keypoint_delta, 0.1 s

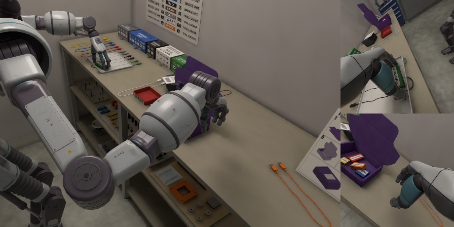R 196 666 899, 0 100 1, 68 -1 74, 60, tips 22 18 153, 29 98 155, 6 98 155. L -404 822 1699, 0 100 0, -72 0 70, 100, tips 21 3 154, 30 -118 155, 5 -118 155. Base. Camera 1697, 3 57 82, 100 -6 0

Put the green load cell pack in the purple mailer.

R500500500t500500500i500499500m500500500 L500501500504499496495499505t501497500i500503500m500505500 B500500500
